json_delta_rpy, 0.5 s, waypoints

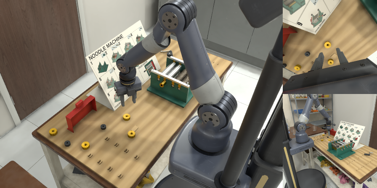R 453 -31 873, 0 -1 -100, -62 -79 1, 44. Base. Camera -36 744 1791, 35 -64 -69, -87 -49 1

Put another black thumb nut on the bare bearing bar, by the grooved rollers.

{"arm": {"position": {"x": 56.5, "y": 95.3, "z": -28.9}, "rotation": {"roll": 0.5, "pitch": 0.2, "yaw": 38.7}}, "base": {"forward": 0.0, "left": 0.2, "turn_left": 0.0}}
